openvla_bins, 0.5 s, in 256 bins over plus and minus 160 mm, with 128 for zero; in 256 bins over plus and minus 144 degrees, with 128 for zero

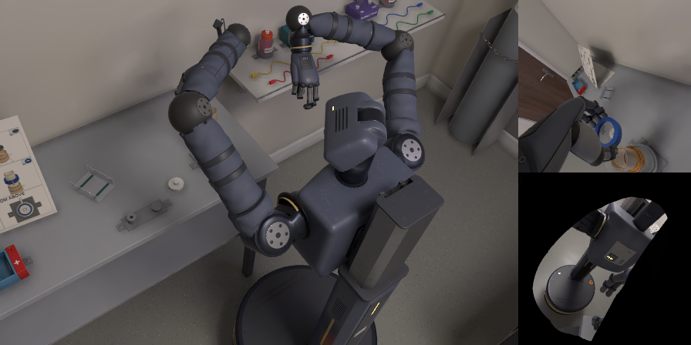R 135 -218 1461, -8 62 78, 26 77 -58, 44, tips 15 18 125, 23 76 125, 6 76 125, -10 40 66, -21 39 60. L -176 -215 1421, -8 61 79, 94 -22 27, 52, tips 15 -16 124, 21 -82 126, 4 -84 125, -12 -77 122, -27 -79 109. Base. Camera 2063, 8 -62 -78

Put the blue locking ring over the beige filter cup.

128 128 128 128 128 128 116 128 128 128 128 128 128 128 128 128 128 128 128 128 128 128 156 135 136 128 125 124 99 128 128 128 128 128 128 128 128 128 128 128 128 128 128 128 128 128 128
